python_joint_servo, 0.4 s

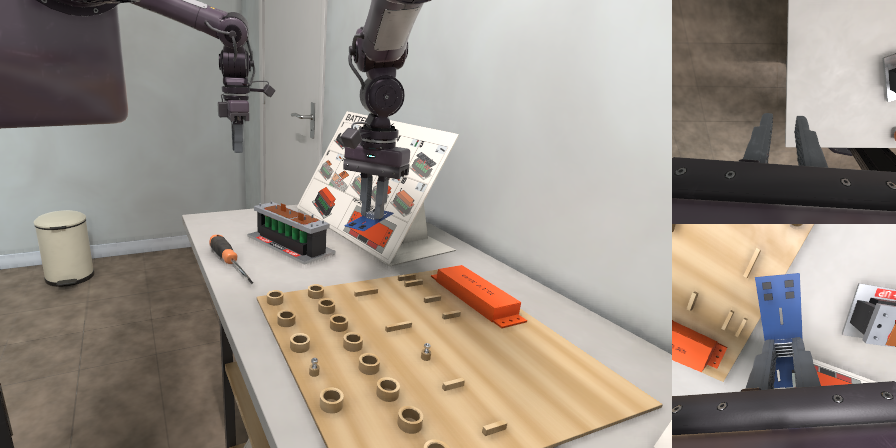R joints 96 30 -113 85 -71 7 -51, 532 -158 133, 0 0 -100, -29 96 0, 17. L joints 108 48 -124 83 -71 14 -78, 540 340 171, 0 0 -100, -37 -93 0, 23. Torso joints 837. Base. Camera -64 -695 389, 64 69 -34, 74 -67 5
right.servo_j([1.676, 0.519, -1.964, 1.481, -1.236, 0.118, -0.897])
right.gripper.move(0.017)
left.servo_j([1.881, 0.841, -2.169, 1.444, -1.231, 0.249, -1.367])
left.gripper.move(0.023)
torso.move(0.837)
base.move(0.000, 0.000, 0.000)

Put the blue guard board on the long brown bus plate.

right.servo_j([1.671, 0.336, -1.961, 1.383, -1.237, 0.157, -0.247])
right.gripper.move(0.000)
left.servo_j([1.884, 0.841, -2.168, 1.444, -1.234, 0.250, -1.368])
torso.move(0.836)
